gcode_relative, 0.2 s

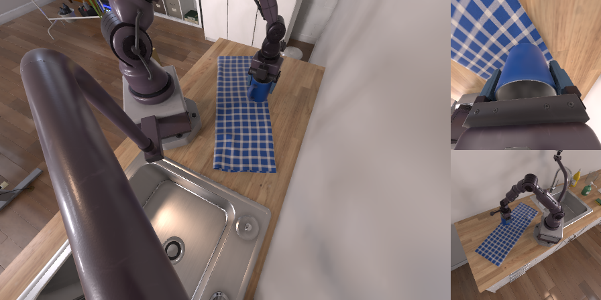R 374 -4 100, 0 0 -100, 71 -71 0, 79. Camera 90 -421 506, 14 42 -90, 95 -31 0

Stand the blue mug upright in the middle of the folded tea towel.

G91 G1 X-34.9 Y13.3 Z-3.7 A0.0 B0.0 C0.0 S63.6
